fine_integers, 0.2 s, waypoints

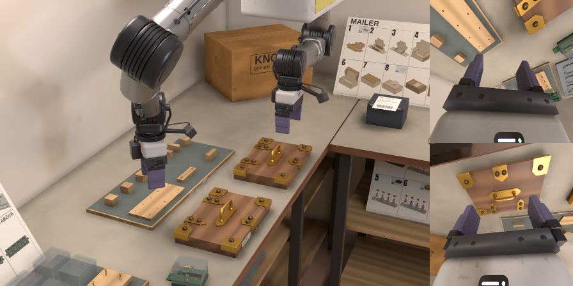R 32 -57 949, 0 0 -100, -6 100 0, 94. L 200 382 948, 0 0 -100, -71 71 0, 64. Base. Camera -540 1464 1648, 42 -80 -43, -89 -46 -1
3167,-5729,94903,999,-31353,-14,9389,19954,38237,94750,12034,-28991,9,6403,0,0,0

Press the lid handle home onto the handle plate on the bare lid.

-409,-5860,97905,1014,-31358,34,9389,19983,38273,94729,12033,-28988,-1,9353,-3,1,-5
